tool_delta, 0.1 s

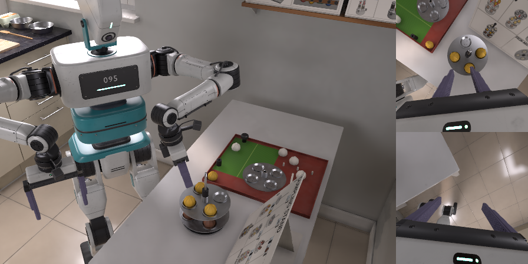R -403 820 786, 0 100 0, -89 0 -45, 128. L -25 798 904, 24 97 6, 28 -1 -96, 50. Base. Camera 1758, 1 56 83, 100 -2 0

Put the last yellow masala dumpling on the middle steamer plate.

R500500500500500500500 L523460495502494499495 B500500500
